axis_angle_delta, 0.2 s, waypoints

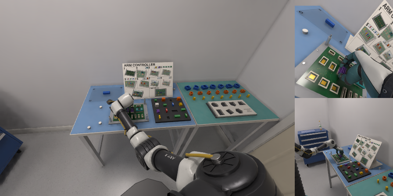R 633 -280 39, 2 1 -100, 87 -49 1, 18, tips 14 28 124, 25 58 124, 6 63 125, -10 43 56, -22 42 51. Base. Head -36 40. Camera 87 -52 687, 59 -45 -68, -59 -81 3

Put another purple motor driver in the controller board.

position: 0.0 0.0 0.3; gripper: 0.3; thumb: 0.4 3.5 -1.5; index: -0.3 -1.2 -0.5; middle: 0.0 -1.8 -0.8; ring: 0.0 0.0 0.0; little: 0.1 -0.1 0.0
base: 0.0 0.0 0.0
